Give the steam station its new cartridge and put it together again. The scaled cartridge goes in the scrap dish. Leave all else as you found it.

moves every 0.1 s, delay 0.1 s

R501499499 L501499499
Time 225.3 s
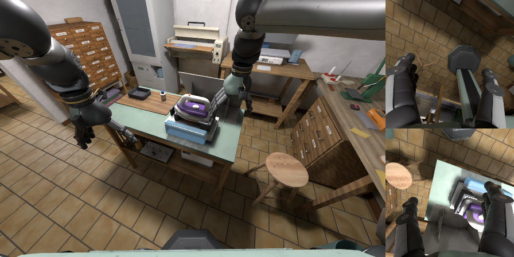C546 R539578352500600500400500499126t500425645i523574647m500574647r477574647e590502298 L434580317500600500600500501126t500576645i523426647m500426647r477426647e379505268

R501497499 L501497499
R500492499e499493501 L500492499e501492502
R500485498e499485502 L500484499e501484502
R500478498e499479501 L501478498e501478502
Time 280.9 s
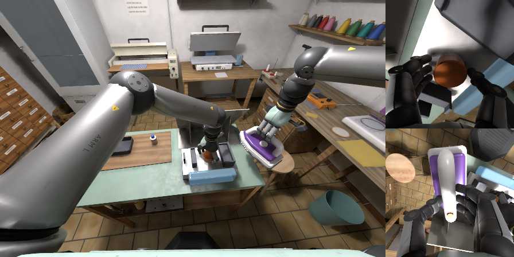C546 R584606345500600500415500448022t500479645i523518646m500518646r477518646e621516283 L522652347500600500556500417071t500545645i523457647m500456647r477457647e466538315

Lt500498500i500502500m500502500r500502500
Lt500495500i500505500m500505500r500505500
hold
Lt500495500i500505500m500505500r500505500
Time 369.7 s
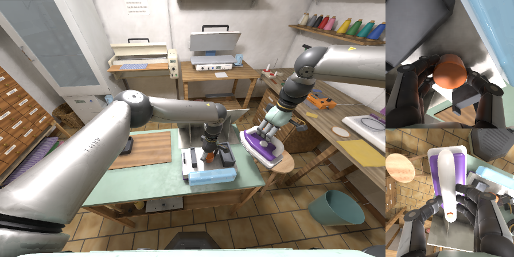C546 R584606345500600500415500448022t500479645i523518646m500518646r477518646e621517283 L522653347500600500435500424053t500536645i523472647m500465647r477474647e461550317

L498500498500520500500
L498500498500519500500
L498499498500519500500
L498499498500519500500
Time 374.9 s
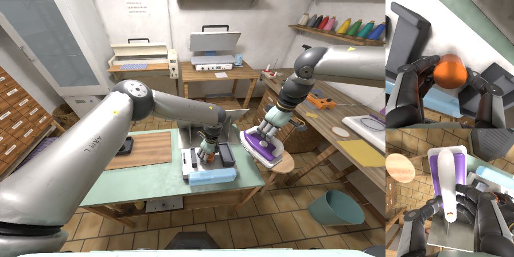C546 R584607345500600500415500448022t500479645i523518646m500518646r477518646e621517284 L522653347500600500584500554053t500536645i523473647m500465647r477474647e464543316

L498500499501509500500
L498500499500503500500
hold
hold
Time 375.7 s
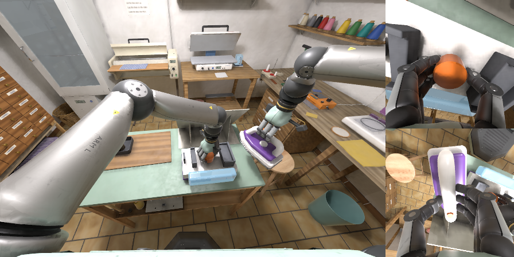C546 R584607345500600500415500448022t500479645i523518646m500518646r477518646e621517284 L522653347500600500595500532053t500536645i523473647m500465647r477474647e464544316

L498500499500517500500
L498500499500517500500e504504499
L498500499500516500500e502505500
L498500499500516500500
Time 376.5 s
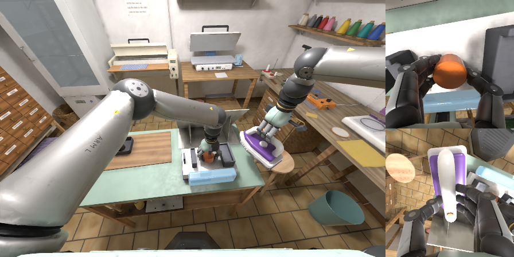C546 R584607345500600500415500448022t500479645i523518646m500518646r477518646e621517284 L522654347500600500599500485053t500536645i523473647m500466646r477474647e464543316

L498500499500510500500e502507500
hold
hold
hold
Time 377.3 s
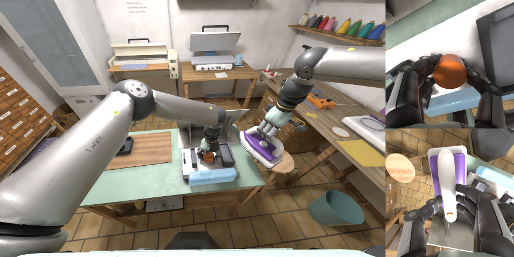C546 R584607345500600500415500448022t500479645i523518646m500518646r477518646e621517284 L522653347500600500592500461053t500536645i523473647m500465646r477474646e464544316

L499500499501516500500e502504500
L499501499500516500500
L499501499500516500500
L499500499500517500500
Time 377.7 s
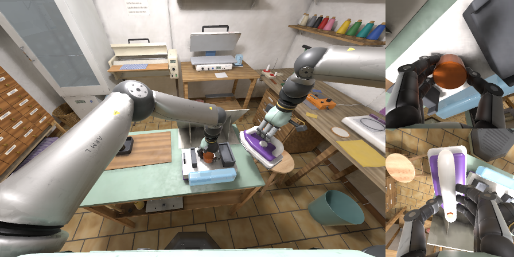C546 R584607345500600500415500448022t500479645i523518646m500518646r477518646e621517284 L522654347500600500578500437053t500536645i523473647m500465646r477474646e464544316

L499501499500517500500
L499501499500516500500
L499500499500516500500
L499501499500516500500
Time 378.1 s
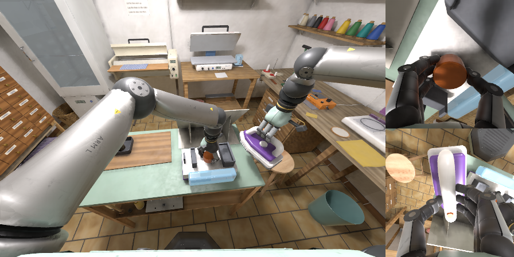C546 R584607345500600500415500448022t500479645i523518646m500518646r477518646e621517284 L522654347500600500563500422053t500536645i523473647m500465646r477474646e465542316

L499501499501510500500
hold
hold
Lt500488498i500506499m500506500r500507499
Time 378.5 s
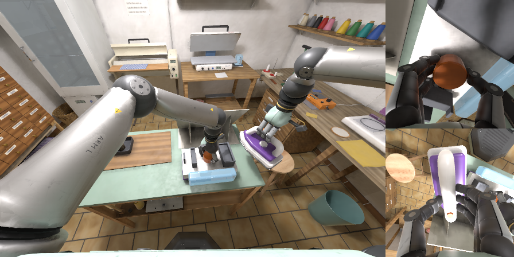C546 R584607345500600500415500448022t500479645i523518646m500518646r477518646e621517284 L522654347500600500553500415054t500537645i523472647m500465647r477474647e466541315

L499500499t500496500i500502500m500502500r500502500
Lt500501500i500499500m500499500r500499500
hold
Lt500501500i500499500m500499500r500499500
Li500499500m500499500r500499500
Lt500503500i500497500m500497500r500497500
L499498498500500500500t500507500i500492500m500493500r500490500
Lt500510500i500486500m500491500r500484500
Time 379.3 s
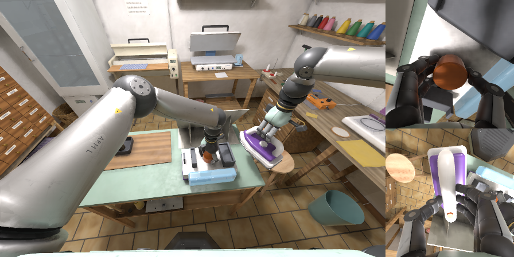C546 R584607345500600500415500448022t500479645i523518646m500518646r477518646e621517284 L522654347500600500553500415059t500539645i523470647m500463646r477471647e466541315

Lt500507500m500493500r500487500
Lt500503500m500497500
Lt500499500i500497499m500501500
hold
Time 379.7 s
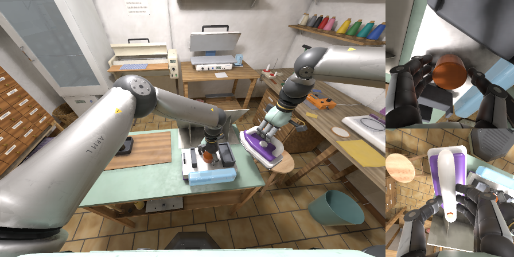C546 R584607345500600500415500448022t500479645i523518646m500518646r477518646e621517284 L522654347500600500553500415073t500547645i523458647m500455647r477458647e466541315

hold
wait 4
L499494498500494500500
L499490498500488500500
L499488499500484500500
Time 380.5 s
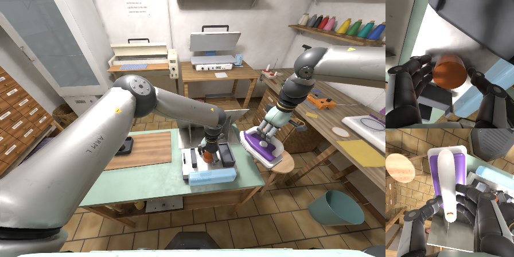C546 R584607345500600500415500448022t500479645i523518646m500518646r477518646e621517284 L522652347500600500558500418071t500545645i523457646m500457647r477457647e465540315

L498488499500480500500
L498492499500469500500
L498497498501457500500
L499499498501451500500
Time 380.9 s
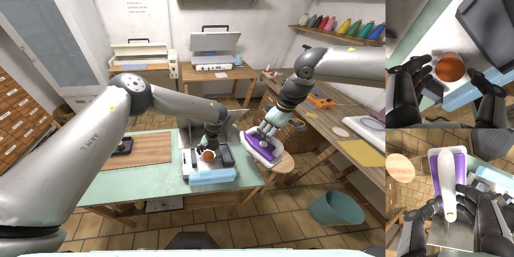C546 R584607345500600500415500448022t500479645i523518646m500518646r477518646e621517284 L522649347500600500585500447071t500545645i523457646m500457647r477457647e463542316

L499499499500451500500
L499499498500451500500
L499499498500451500500
L499499498500451500500
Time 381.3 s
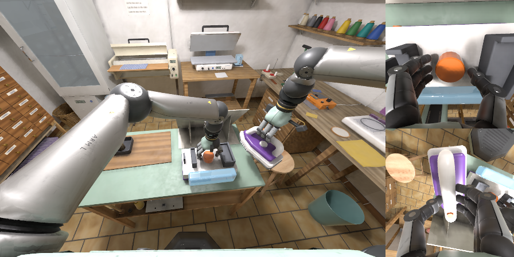C546 R584607345500600500415500448022t500479645i523518646m500518646r477518646e621517283 L522649347500600500600500510071t500545645i523457646m500457647r477457647e461547317

L498499498500450500500e501506500
L498499498501450500500e503499498
L499498499501450500500e503500499
L499499498500451500500e504501499
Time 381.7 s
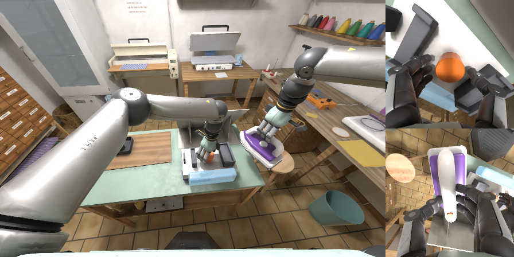C546 R584607345500600500415500448022t500479645i523518646m500518646r477518646e621517283 L522649347500600500567500575071t500545645i523457646m500457647r477457647e460549317

L498499498500450500500e503500500
L499498499500451500500e503502500
L499500499500452500500e504503500
L499504498500463500500e505502499
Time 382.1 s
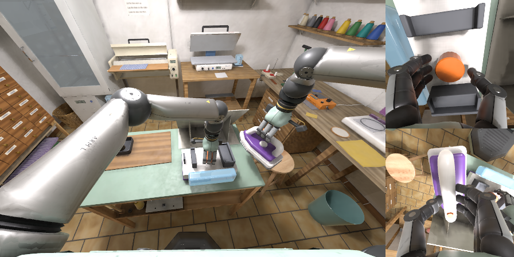C546 R584607345500600500415500448022t500479645i523518646m500518646r477518646e621517284 L522649347500600500489500599071t500545645i523457646m500457647r477457647e460550317

L498508498500476500500
L498511498500484500500
L499508499501489500500
L499504498
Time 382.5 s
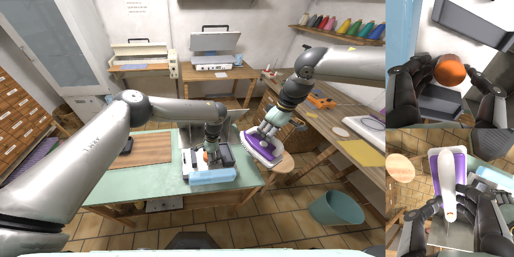C546 R584606345500600500415500448022t500479645i523518646m500518646r477518646e621517283 L522652347499600500456500590071t500545645i523457646m500457647r477457647e461552317

L499500498500499500500
hold
hold
Lt500498500i500502500m500502500r500502500
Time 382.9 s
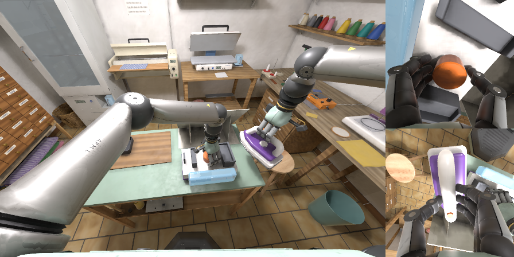C546 R584606345500600500415500448022t500479645i523518646m500518646r477518646e621517283 L522653347499600500453500588071t500545645i523457646m500457647r477457647e461553317

Lt500495500i500505500m500505500r500505500
hold
Lt500495500i500505500m500505500r500505500
Lt500495500i500505500m500505500r500505500
Lt500495500i500505500m500505500r500505500
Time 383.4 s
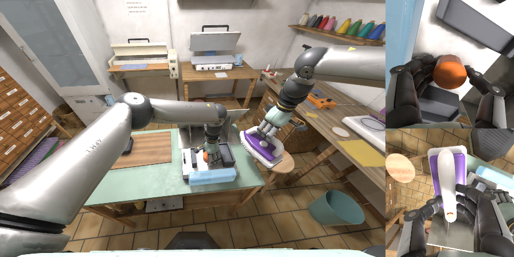C546 R584606345500600500415500448022t500479645i523518646m500518646r477518646e621517283 L522653347499600500453500588062t500541645i523461646m500461647r477462647e461553317

Lt500495500i500505500m500505500r500505500
Lt500495500i500505500m500501500r500505500
Lt500500499i500505500r500505500
Lt500501500i500505500r500505500
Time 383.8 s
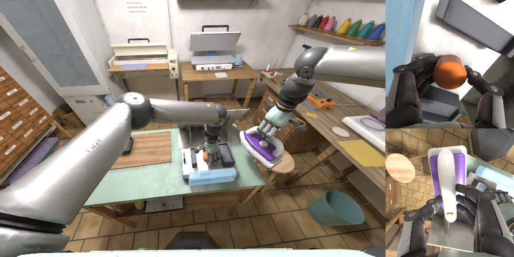C546 R584606345500600500415500448022t500479645i523518646m500518646r477518646e621517283 L522653347499600500453500589056t500538645i523467646m500464647r477467647e461553317

Li500505500r500505500
Li500505500r500505500
Li500505500r500505500
Lt500499500i500501500r500501500
Lt500490498i500504499m500505499r500504499
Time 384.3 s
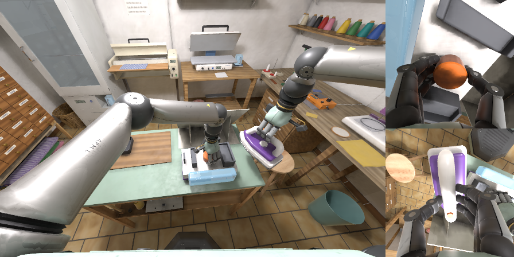C546 R584606345500600500415500448022t500479645i523518646m500518646r477518646e621517284 L523653347499600500453500589057t500539645i523472647m500464647r477473647e461553317

Lt500482496i500508498m500509499r500508498
Lt500477494i500511497m500512498r500512497
Li500511497
Lt500478495i500512497m500513498r500513497
Lr500513496
hold
Lm500513498
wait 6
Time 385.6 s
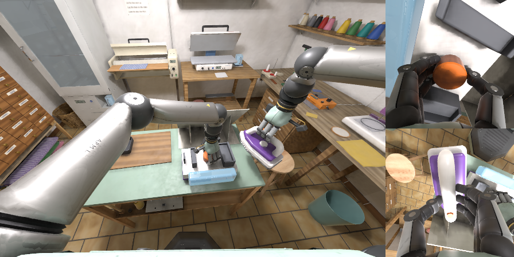C546 R584606345500600500415500448022t500479645i523518646m500518646r477518646e621517283 L522653347499600499453500589053t500536645i523474646m500465646r477474647e461553317

L498499499500508500500
L499499498500516499500
L499499498501519499500
L499499498501519500500
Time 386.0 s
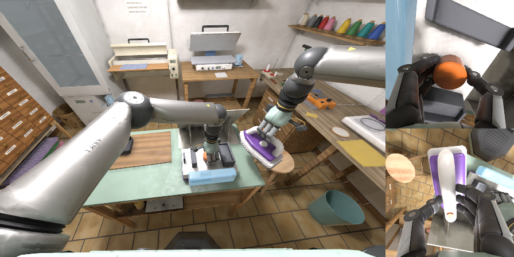C546 R584606345500600500415500448022t500479645i523518646m500518646r477518646e621517284 L522653347500600500467500594053t500536645i523474646m500465646r477474647e461552317

L499499498500519500500
L499499498500519500500
L499499498500519500500
L499499498500519500500
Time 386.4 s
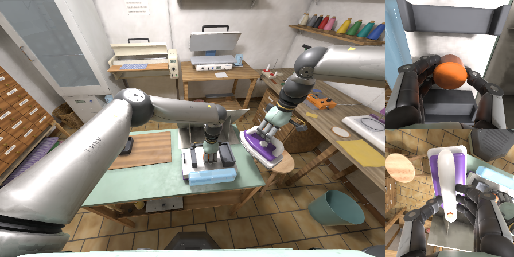C546 R584607345500600500415500448022t500479645i523518646m500518646r477518646e621517283 L522653347499600500496500600053t500536645i523474646m500465646r477474646e462550317

L499499498500519500500
L499499498500519500500
L499499498500519500500
L499499498500519499500
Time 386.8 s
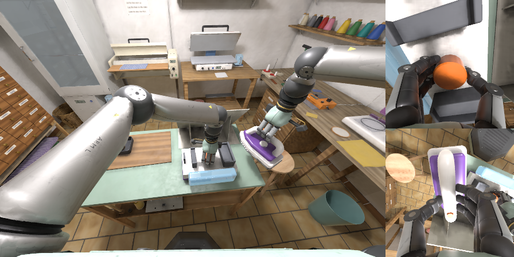C546 R584607345500600500415500448022t500479645i523518646m500518646r477518646e621517283 L522653347499600500528500596053t500536645i523474646m500466646r477474646e463547316

L499499498500519499500e505492498
L499499498500518500500
L499499498500512500500
hold
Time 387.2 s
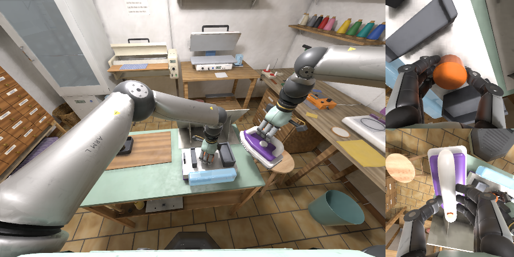C546 R584607345500600500415500448022t500479645i523518646m500518646r477518646e621517283 L522654347499600500550500586053t500536645i523474646m500466646r477474646e464544316

hold
hold
L499499498500507500500
L499499498500515500500e501502500
L499499498500519500500e502505500
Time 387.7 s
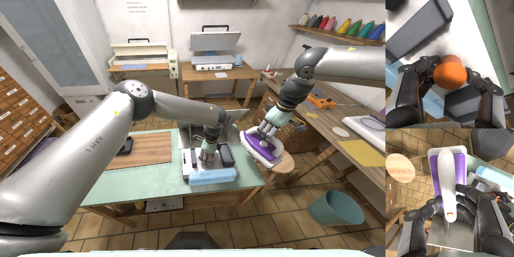C546 R584607345500600500415500448022t500479645i523518646m500518646r477518646e622517283 L522653347499600500556500583053t500536645i523474646m500465646r477474646e464544316

L499499498500518500500
L499499498500512500500
hold
hold
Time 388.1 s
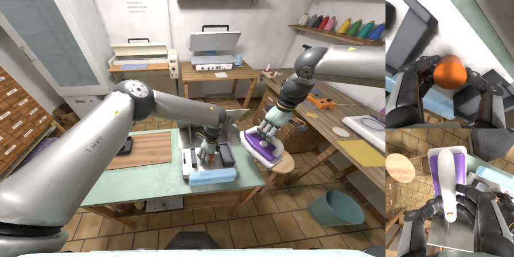C546 R584607345500600500415500448022t500479645i523518646m500518646r477518646e621517283 L522654347499600500572501570053t500536645i523474646m500465646r477474646e465544316

L499499498500503500500
L499499498500506500500
L499499498500507500500
L499499498500507500500
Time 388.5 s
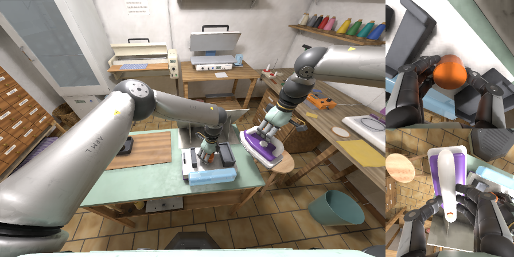C546 R584607345500600500415500448022t500479645i523518646m500518646r477518646e621517283 L522654347499600500575501567053t500536645i523474646m500465646r477474646e465543316

hold
hold
L499499498500504499500
L499499498500506499500e499507501
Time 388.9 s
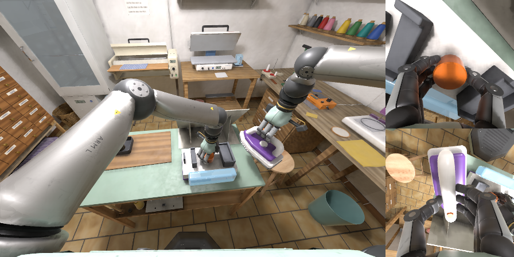C546 R584607345500600500415500448022t500479645i523518646m500518646r477518646e621517283 L522654347499600500578500563053t500536645i523474646m500465646r477474646e465543316

L499499498500507500500
L499499498500507500500
Le501504500
hold
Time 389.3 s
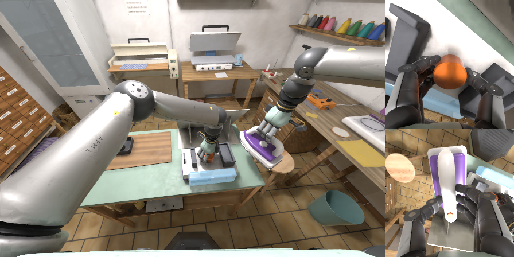C546 R584607345500600500415500448022t500479645i523518646m500518646r477518646e622517283 L522654347500600500581500558053t500536645i523474646m500465647r477475646e464544316

hold
hold
L498498498500502500500
L499497498500501500500
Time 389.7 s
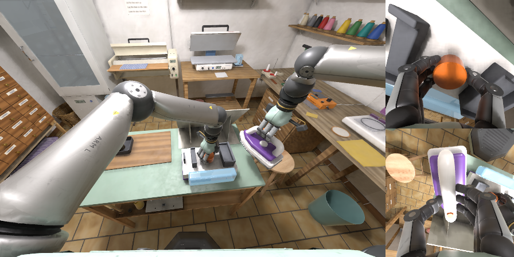C546 R584606345500600500415500448022t500479645i523518646m500518646r477518646e621517283 L522653347500600500581500558053t500536645i523474646m500465647r477475646e464545316

L499496498
L499495498
hold
hold
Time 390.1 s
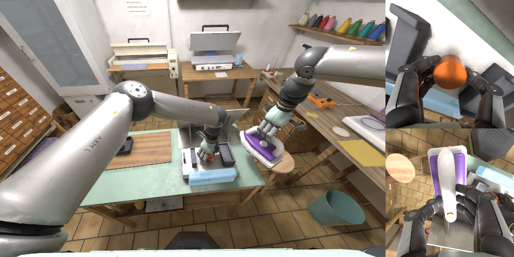C546 R584606345500600500415500448022t500479645i523518646m500518646r477518646e621517283 L522653346500600500581500559053t500536645i523474646m500465647r477475646e464544316

Lt500488498i500505499m500507499r500506499
Lt500500499i500501500m500501500r500501500
Lt500501500i500499500m500499500r500499500
hold
Lt500501500i500499500m500499500r500499500
Lm500499500
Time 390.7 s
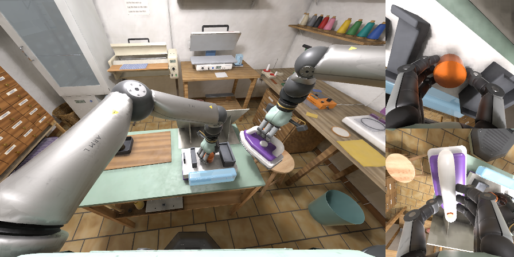C546 R584606345500600500415500448022t500479645i523518646m500518646r477518646e621517283 L522652347500600500582500558057t500538645i523472647m500463647r477473647e464544316

Lt500504500i500495500m500495500r500495500
Lt500507500i500489499m500494500r500488499
Lt500505500i500486499m500495500r500487499
Lt500502500i500492500m500499500r500492500
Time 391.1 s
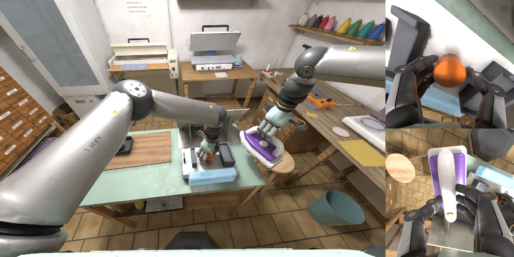C546 R584606345500600500415500448022t500479645i523518646m500518646r477518646e621517283 L522652347500600500582500557068t500543645i523463646m500458647r477463646e464544316

Lt500499500i500497500m500501500
Lt500498500m500502499
Lm500502500
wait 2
L498488498t500499500
L498476499
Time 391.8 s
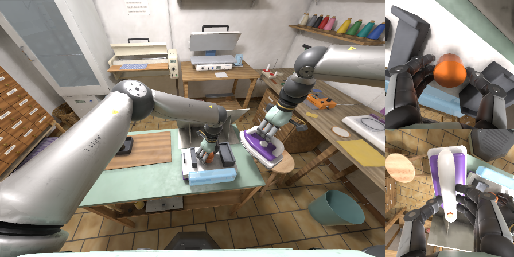C546 R584606345500600500415500448022t500479645i523518646m500518646r477518646e621517283 L522652347500600500582500557065t500542645i523460646m500460647r477460647e464544316

L498465499
L496461498
L488461496500501500500
L479464493500502500500
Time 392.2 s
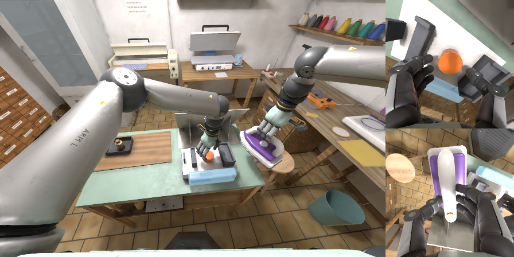C546 R584606345500600500415500448022t500479645i523518646m500518646r477518646e621517283 L522639347500600500582500557064t500542645i523460646m500460647r477460647e461535315

L472468491500503500500
L469472489500504500500
L467476489499504500500
L465476488499504500500
